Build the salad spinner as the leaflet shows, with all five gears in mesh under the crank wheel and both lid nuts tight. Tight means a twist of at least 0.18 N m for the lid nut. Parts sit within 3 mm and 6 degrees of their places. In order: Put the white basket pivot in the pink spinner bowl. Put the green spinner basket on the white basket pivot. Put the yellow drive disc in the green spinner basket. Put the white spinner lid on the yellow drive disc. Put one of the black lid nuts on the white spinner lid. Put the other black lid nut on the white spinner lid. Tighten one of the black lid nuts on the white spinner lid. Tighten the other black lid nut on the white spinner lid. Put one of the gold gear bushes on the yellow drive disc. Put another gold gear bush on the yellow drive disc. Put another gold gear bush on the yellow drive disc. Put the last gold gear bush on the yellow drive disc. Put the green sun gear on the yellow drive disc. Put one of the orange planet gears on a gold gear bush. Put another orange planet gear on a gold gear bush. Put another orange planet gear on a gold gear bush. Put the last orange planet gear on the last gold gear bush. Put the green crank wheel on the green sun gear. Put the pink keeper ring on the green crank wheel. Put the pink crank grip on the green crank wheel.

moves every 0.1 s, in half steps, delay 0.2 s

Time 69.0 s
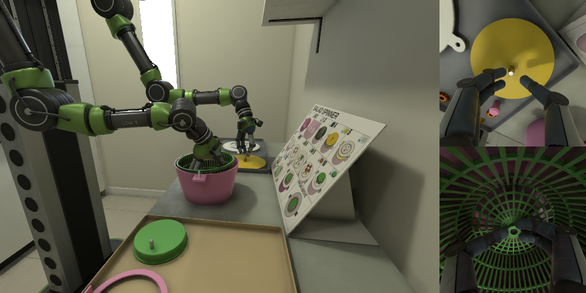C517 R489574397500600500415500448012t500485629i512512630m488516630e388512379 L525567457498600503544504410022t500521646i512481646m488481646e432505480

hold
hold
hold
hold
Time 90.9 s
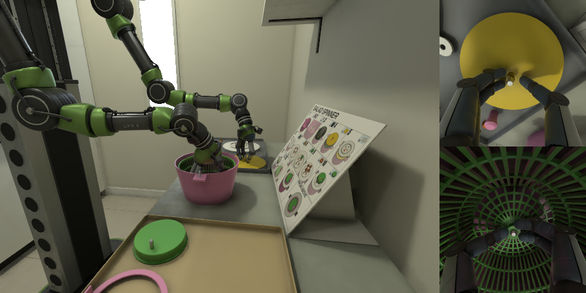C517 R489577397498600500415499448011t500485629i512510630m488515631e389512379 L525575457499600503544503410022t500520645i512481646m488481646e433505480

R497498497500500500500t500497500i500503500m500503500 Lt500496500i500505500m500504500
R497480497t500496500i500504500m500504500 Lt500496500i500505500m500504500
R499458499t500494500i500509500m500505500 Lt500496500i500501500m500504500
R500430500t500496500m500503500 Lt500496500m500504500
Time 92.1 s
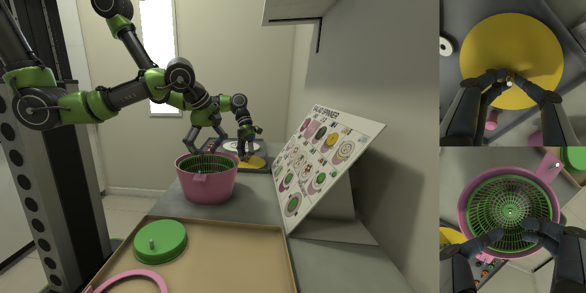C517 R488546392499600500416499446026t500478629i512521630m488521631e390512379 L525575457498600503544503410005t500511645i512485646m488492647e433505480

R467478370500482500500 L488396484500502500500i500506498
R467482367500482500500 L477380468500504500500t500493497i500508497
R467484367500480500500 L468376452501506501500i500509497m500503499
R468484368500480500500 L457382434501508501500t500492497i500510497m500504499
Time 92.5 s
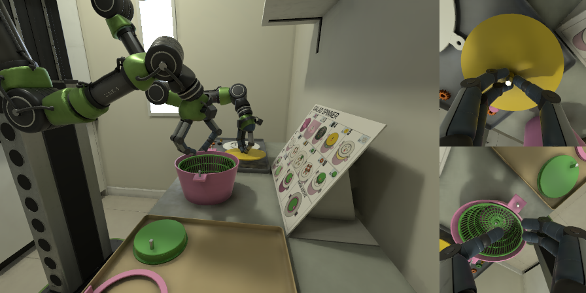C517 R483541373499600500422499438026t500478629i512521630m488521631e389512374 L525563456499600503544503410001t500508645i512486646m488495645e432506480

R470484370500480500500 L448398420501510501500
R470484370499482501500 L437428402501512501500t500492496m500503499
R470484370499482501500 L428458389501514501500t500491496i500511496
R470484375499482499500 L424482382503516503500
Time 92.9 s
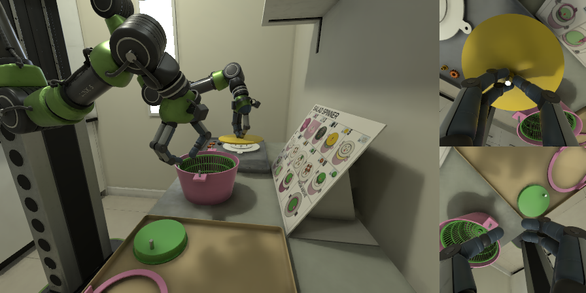C517 R479538351500600500429500429026t500478629i512521630m488521631e389511368 L518544445499600504540504408000t500508645i512486647m488496645e429507477

R472484385499482499500 L422492378501516501500
R476486408499486499500 L421496376501516501500
R483490433499490501500 L421498376501516501500
R488494462 L421500376501516501500
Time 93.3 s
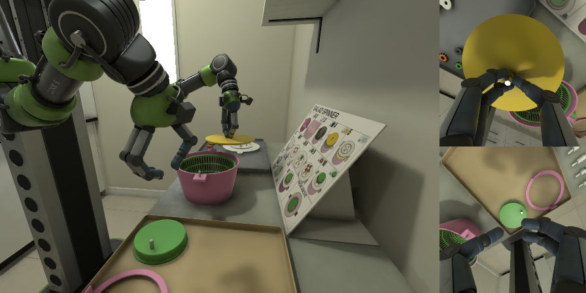C517 R474536330500600500437500422026t500478629i512521630m488521631e393509360 L506541425499600506531506405000t500507644i512486647m488496645e424508471

L424502382501516501500
L433514398500514500500
L445528420499510501500
R499498501 L467538451499506501500i500512495m500501500
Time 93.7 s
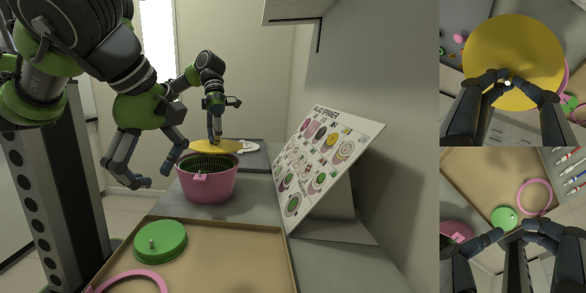C517 R472535323500600500439500420026t500478629i512521630m488521631e394508356 L493541404499600507522507403000t500507644i512486647m488496645e421508465

L483540477
L494528495
L497516500
hold
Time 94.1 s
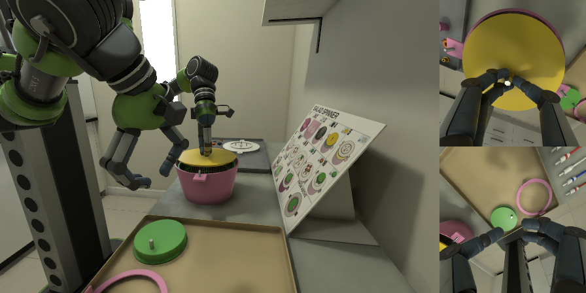C517 R472535323500600499439499420026t500478629i512521630m488521631e394508356 L488548396498600507519508402000t500507644i512486647m488496645e419508462

hold
hold
hold
hold
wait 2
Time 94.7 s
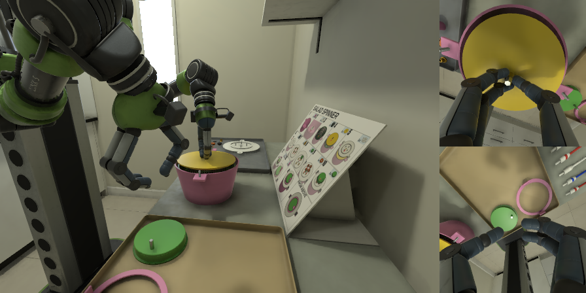C517 R472535323500600499439499421026t500478629i512521630m488521631e394508356 L488549396498600507519507402000t500507644i512486647m488496645e418508462

R499496504 L499498504
hold
L499498504
R500498503 L499498504
hold
Li500513494m500500501
hold
Rt500498503i500502503m500502502
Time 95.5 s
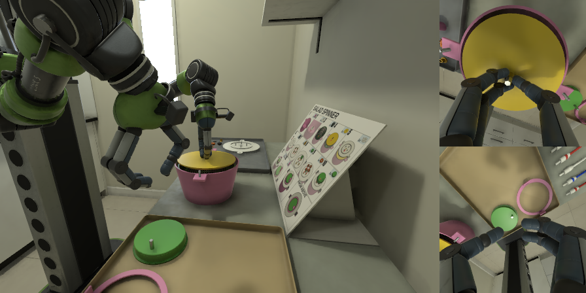C517 R473535324500600499439499421026t500478629i512521630m488521631e395508356 L488549396498600507519507402000t500507644i512486646m488496645e418508462

Rt500486512i500513512m500513511
Rt500467518i500532518m500532517
Rt500455514i500541514m500541514
Rt500461506i500536506m500537507
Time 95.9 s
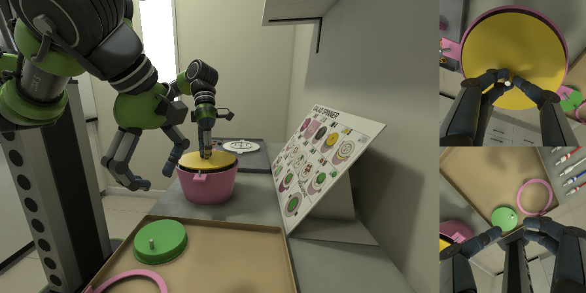C517 R473535324500600499439499420040t500471636i512528638m488528637e395508356 L488549396498600507519507402000t500507644i512486646m488496646e418508462

Rm500522500
Rt500490498i500514498m500513498
hold
hold
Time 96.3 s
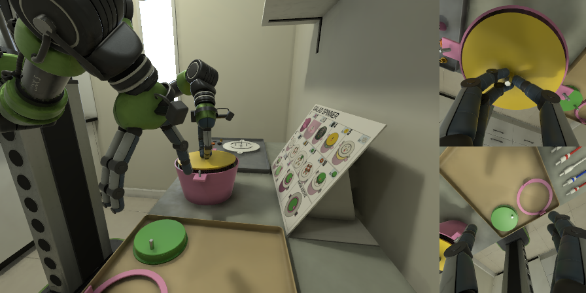C517 R473535324500600499439499420124t500427647i512568648m488569648e395508356 L488549396498600507519507402000t500507644i512486646m488496646e418508462

L499500501501500499500
Rm500501500 L500504497504500498500
L498508496507500498500
L498512496507500498500
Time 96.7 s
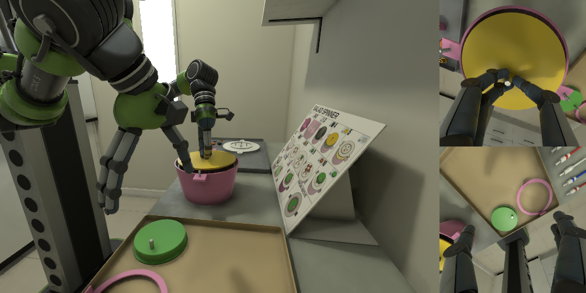C517 R473535324500600499439499420126t500425646i512574647m488573647e395508356 L488549396499600507519507402000t500507644i512486646m488496646e418508462

L500512497
L500512500503500497500
L499510501
L497510503
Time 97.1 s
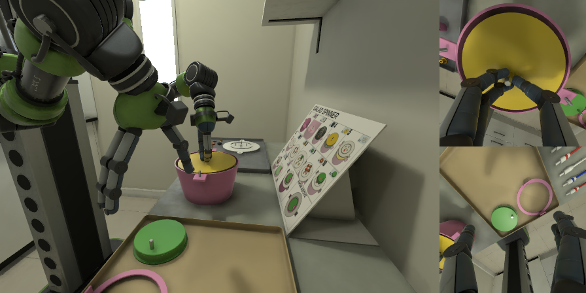C517 R473535323500600499439499420126t500425646i512574647m488574647e395508356 L488551395499599511519511402000t500507644i512486646m488496646e419508461

L497508503
L499506501
hold
hold
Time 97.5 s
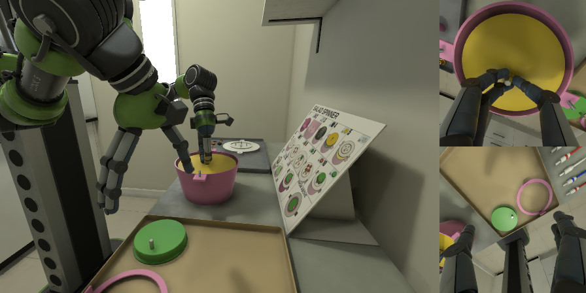C517 R473535324500600499439499420126t500425646i512574647m488574647e395508356 L488553395500599511519511402000t500507644i512486646m488496646e418508461

L499498501
hold
Lt500493497i500514494m500500499
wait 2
Rt500508500i500491500m500492500 L497500503t500496498i500507497
Rt500512500i500488500m500488500 L497502503t500499500i500500501m500500501
R497498503500498500500i500489500m500489500 Lt500502500i500499500m500499501
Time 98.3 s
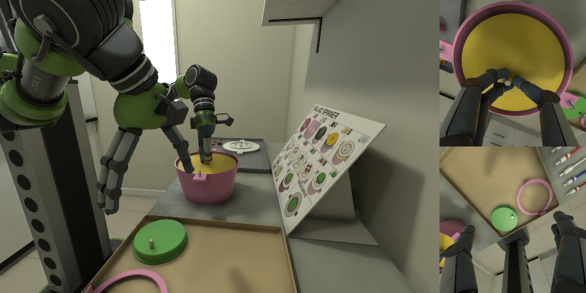C517 R473535324500600499439499420126t500425646i512574647m488574647e395508356 L488553395500599511519511402000t500507644i512486646m488496646e419508461

Rt500510499i500490499m500490499 L499498504t500503500i500498500m500497501
Rt500511500i500489500m500489500 L499482504t500505500i500497499m500496500
Rt500511500i500489500m500489500 L500460508t500510501i500492500m500486500
R499498501t500512500i500488500m500488500 L507444528499502501500t500518501i500482499m500480499
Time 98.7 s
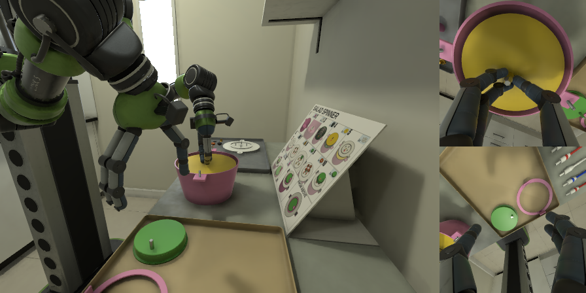C517 R472535324499600500440499420106t500438646i512561647m488561647e395508356 L488553395500599511519511402001t500508644i512484647m488495646e418508461

Rt500511500i500489500m500489500 L517444559t500524501i500475499m500471499
Rt500511500i500489500m500489500 L527460595497504500500t500528500i500466497m500464498
Rt500511500i500488500m500488500 L535478622497506500500t500523500i500478500m500472500
Rt500511500i500488500m500488500 L539492636497506500500t500515500i500491500m500484501
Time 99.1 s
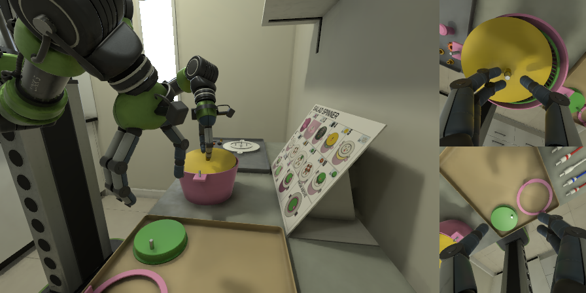C517 R473535323499600500440499420079t500451646i512547647m488547647e395508356 L489546399500599511518511402034t500525645i512469646m488478646e419508462

Rt500512500i500488500m500488500 L542496641497506500500i500503501m500496501
Rt500512500i500488500m500488500 L542500641497506500500
Rt500502500i500498500m500498500 L542502641497506500500
Rt500506499i500495499m500495499 L542510641497506500500
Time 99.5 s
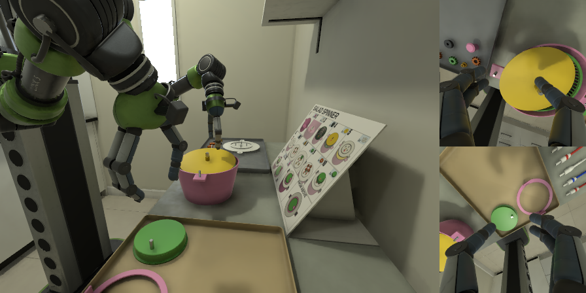C517 R473535324499600500440499420053t500464646i512534647m488534647e395508356 L496543420500600509515508402079t500547646i512449646m488452646e418510470

Rt500502500i500499500m500499500 L541518643497506500500
Rt500507499i500495499m500495499 L540526640497506500500
Rt500503500i500497500m500497500 L540530640497506500500
Rt500503499 L542532638497506500500
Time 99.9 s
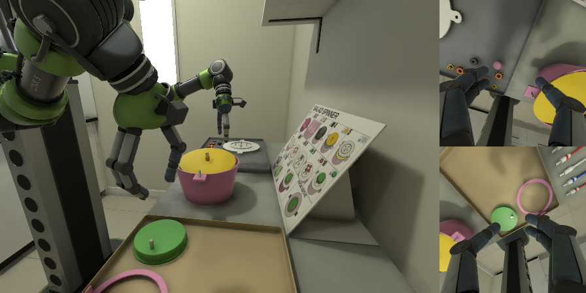C517 R473535324499600500440499420040t500471645i512528646m488528646e395508356 L503545443500600506512506401078t500548646i512452646m488453646e419510477

Rt500507498i500495499m500495499 L542532638497506500500
Rt500499500i500499500m500499500 L540532637497506500500
Rt500498501 L540532637497506500500
L539532638497506500500
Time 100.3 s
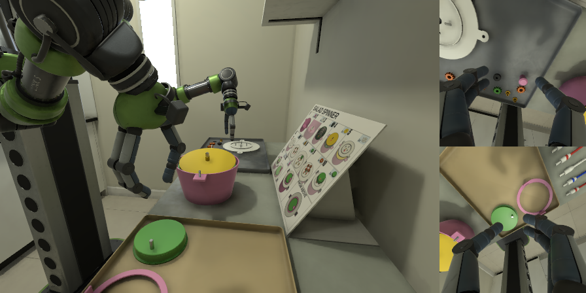C517 R473535324499600500440499420032t500476645i512525646m488525646e395508356 L510550466500600504508504400078t500548646i512452646m488453646e423509483

L539532638499506499500
L539532638499506499500
L539534636499506499500
L537538623497506500500
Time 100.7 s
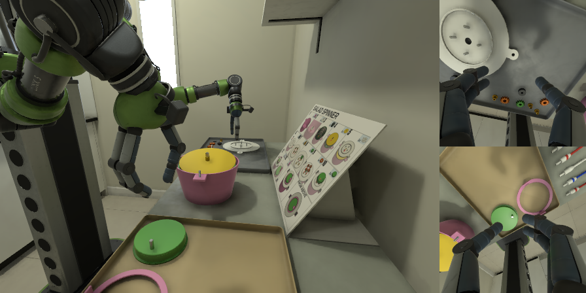C517 R473535324499600500440499420033t500474646i512524646m488524646e395508356 L517556488500600502505502400078t500548646i512452646m488453646e431506491

L529542605
L519544571
L509542538
L502528513
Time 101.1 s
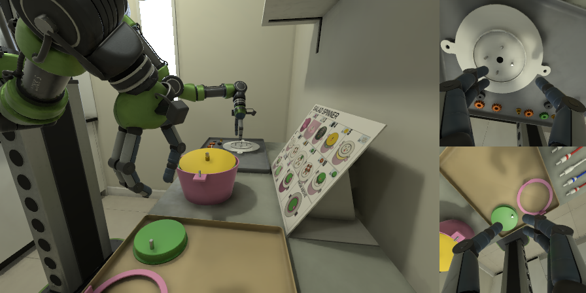C517 R473535324499600499440499420033t500474646i512524646m488524646e395508356 L524563509500600500501500400078t500548646i512452646m488453646e441499500

L497514503
hold
L499500499
L499500499
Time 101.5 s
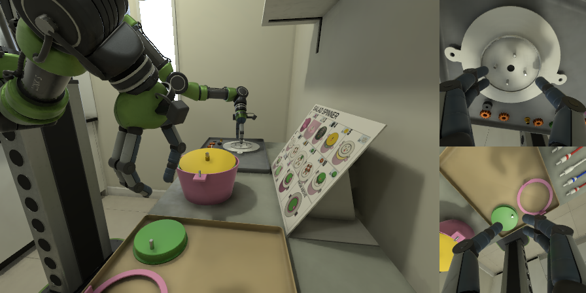C517 R473535324499600499440499420033t500474646i512524646m488524646e395508356 L525568514500600500501500400078t500548646i512452646m488453646e445496503

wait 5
R497500497 L497498497
hold
L497496497
hold
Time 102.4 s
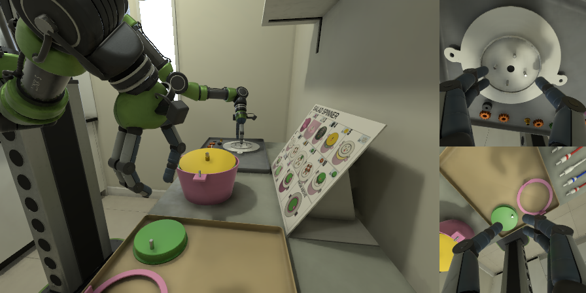C517 R473535324499600499440499420033t500474646i512524646m488524646e395508356 L525569514500600500501500400078t500548646i512452646m488453646e445496503

hold
L497498500
hold
L496506502
L494520503
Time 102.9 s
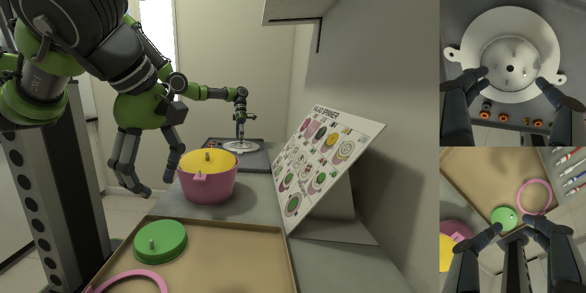C517 R473535324499600499440499420033t500474646i512524646m488524646e395508356 L525568514500600500501500400078t500548646i512452646m488453646e445496503

L493530505
L494532503
L497524503
hold
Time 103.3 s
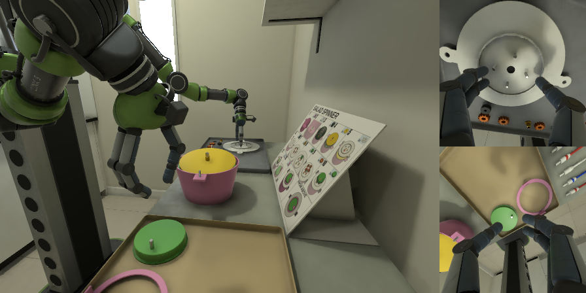C517 R473535324499600499440499420033t500474646i512524646m488524646e395508356 L525572514500600500501500400078t500548646i512452646m488453646e445496503

L497506500
hold
hold
hold
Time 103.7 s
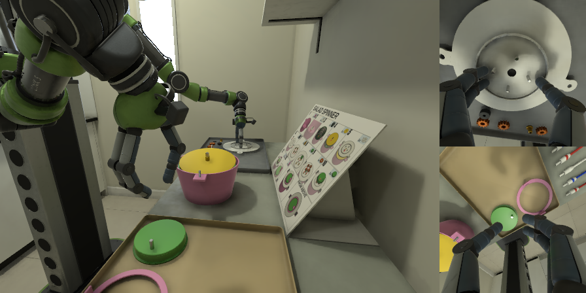C517 R473535324499600499440499420033t500474646i512524646m488524646e395508356 L525575515500600500501500400078t500548646i512452646m488453646e446495504

Lt500496500i500504500m500505500
Lt500488500i500512500m500513500
Li500512500
Lt500488500i500512500m500512500
Lt500500499i500501500m500499500
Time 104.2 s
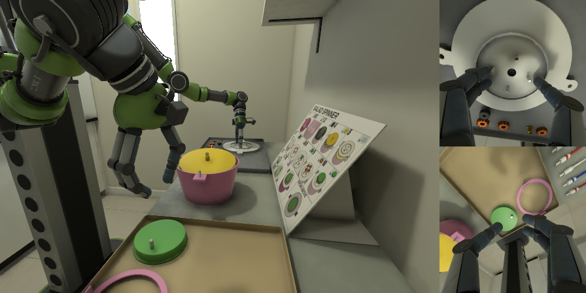C517 R473535324499600499440499420033t500474646i512524646m488524646e395508356 L524575515500600500501500400065t500541646i512458646m488460646e446495504

Lt500498499i500502500m500499500
Lt500495499i500505500m500500499
Lm500502500
Lt500492499i500508499m500505499
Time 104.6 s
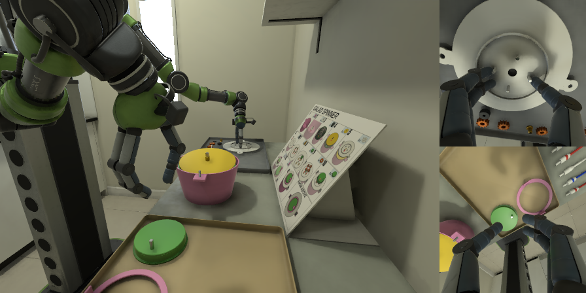C517 R473535324499600499440499420033t500474646i512524646m488524646e395508356 L524575515500600500501500400059t500538645i512460647m488464646e446495504

Li500509499
Lt500492499m500504500
Li500510499
hold
hold
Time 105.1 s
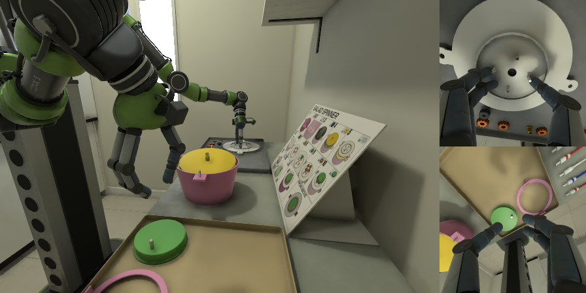C517 R473535323499600499440499420033t500474646i512524646m488524646e395508356 L524575514500600500501500400055t500537645i512460646m488469646e446495504

R497494500 L499494501
R497482500e501484499 L499482501e506480503
R499466499e501466499 L499466499e506462503
R499448499e503450497 L499446499e504448501
R496436499e506444497 L496432499e501446499
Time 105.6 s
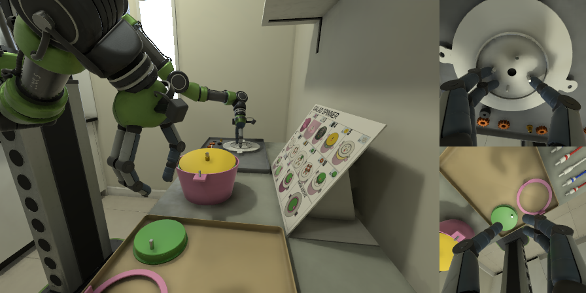C517 R473534324499600499440499420033t500474646i512524646m488524646e395507356 L524574515500600500501500400054t500536645i512460646m488470646e446495504

R496434499e504444498 L496430499e500446500
R497440500e504444498 L497436500e503444500
R497444500e501444499 L499442499e504442501
R497444500e501444499 L499442499e506440500
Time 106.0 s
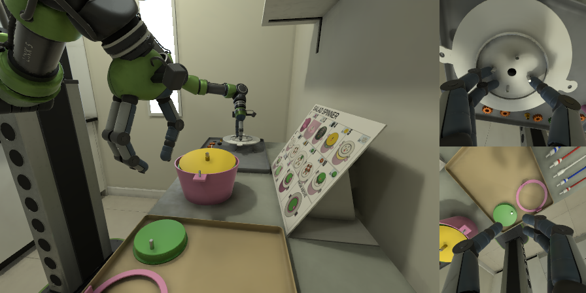C517 R472524323500600499440499420033t500474646i512524646m488524646e395499355 L524563515500600500501500400054t500536645i512460646m488470646e445487504

R499444499e501444499 L499442499e504440501
R499450499e500444500 L497448500e507438501
R497466500e499454501 L497462500e509446502
hold
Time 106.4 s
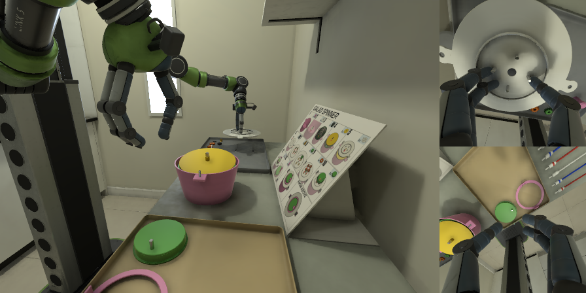C517 R473514323499600499440499420033t500474646i512524646m488524646e395489355 L525554514500600500501500400054t500536645i512460646m488470646e445477504

R497494500
hold
L499496499
hold
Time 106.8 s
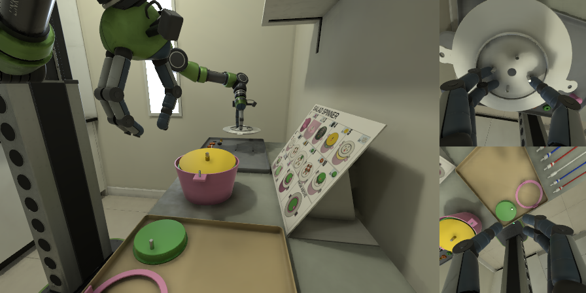C517 R472512324499600499440499420033t500474646i512524646m488524646e395484356 L524551515500600500501500400054t500536645i512460646m488470646e446471504

hold
L489492479
L481488456
L471482422
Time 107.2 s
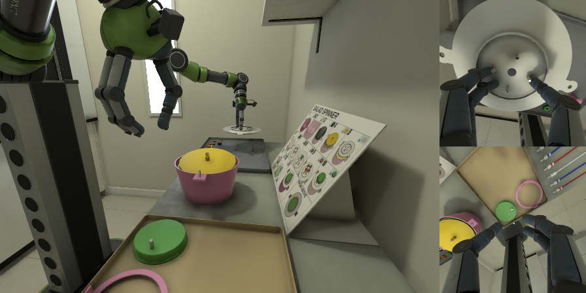C517 R473511323499600499440499420033t500474646i512524646m488524646e395484356 L525551514500600500501500400054t500536645i512460646m488470646e446471504

L465476395500498500500
L458472377
L454470369
L451470366500498500500
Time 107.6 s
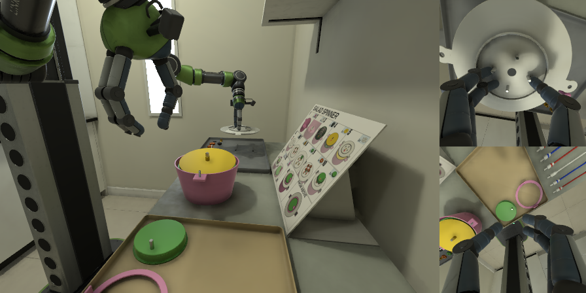C517 R473511324499600499440499420033t500474646i512524646m488524646e395484356 L520549502500600500502500400054t500536645i512460646m488470646e439477498

L451472366
L453472368
L454474366
L454478366497498500500
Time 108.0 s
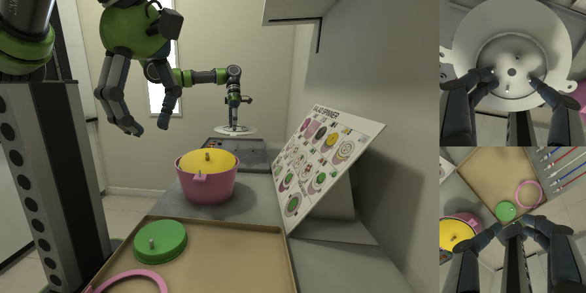C517 R473511323499600499440499420033t500474646i512524646m488524646e395484356 L513544479500600501503501400054t500536645i512460646m488470646e427484489

L453484365
L453490365
L451494366
L451498366499498499500
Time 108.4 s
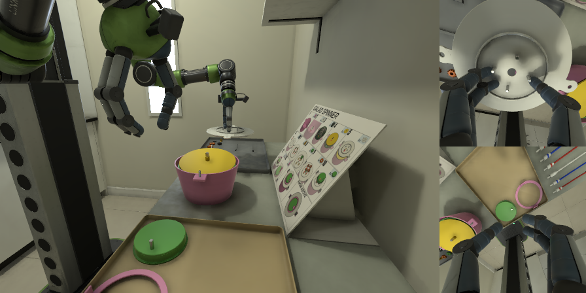C517 R473511323499600499440499420033t500474646i512524646m488524646e395484356 L506541457500600501503501400054t500536645i512460646m488470646e420487482

L451498366
L453498365
L453498365499498501500
L453498365
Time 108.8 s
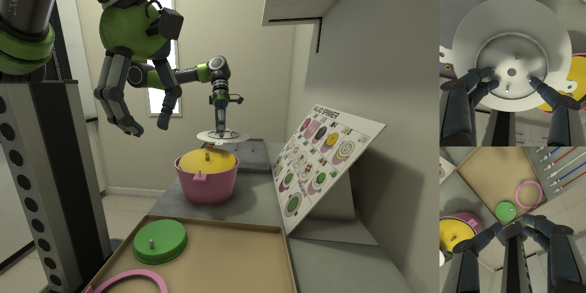C517 R473511323499600499440499420033t500474646i512524646m488524646e395484356 L498541434500600501504501400054t500536645i512460646m488470646e415488477

L453498365
L454498372499498499500
L458498380
L466506412
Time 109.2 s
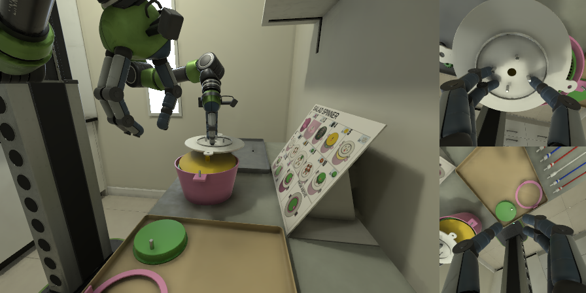C517 R473511323499600499440499420033t500474646i512524646m488524646e395484356 L491541412499600501505501400054t500536645i512460646m488470646e414488472

L478514444
L489514474
L495510490
hold
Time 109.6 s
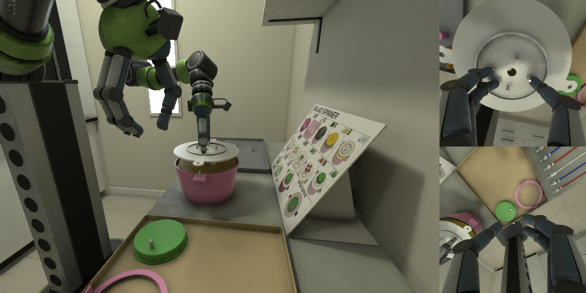C517 R472512323499600500440499420033t500474646i512524646m488524646e395484356 L486542397500600501506501400054t500536645i512460646m488470646e415487466

hold
hold
hold
hold
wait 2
